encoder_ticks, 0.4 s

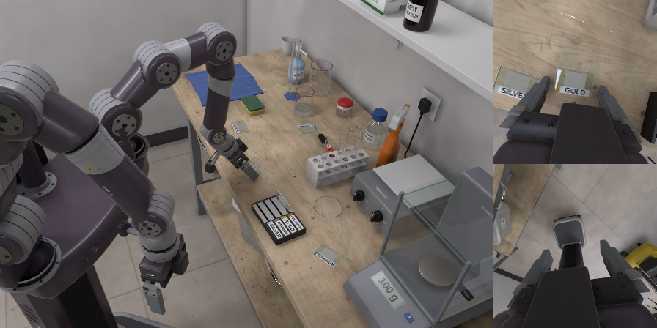R joints -15 6 21 125 0 28 15, 329 -117 217, 0 0 -100, 0 -100 0, 94. L joints 52 53 22 117 -2 -42 -1, 298 485 17, 33 38 -87, 75 -66 0, 94. Torso joints 855. Base. Camera 636 -547 1004, -23 71 -67, 95 31 0
1881,2116,2285,3469,2048,2371,2215,94,2642,2648,2296,3383,2020,1573,2036,94,855,0,0,2048

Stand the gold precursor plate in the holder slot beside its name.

1880,2116,2285,3468,2048,2372,2216,94,2642,2650,2296,3381,2020,1574,2035,35,855,0,0,2048
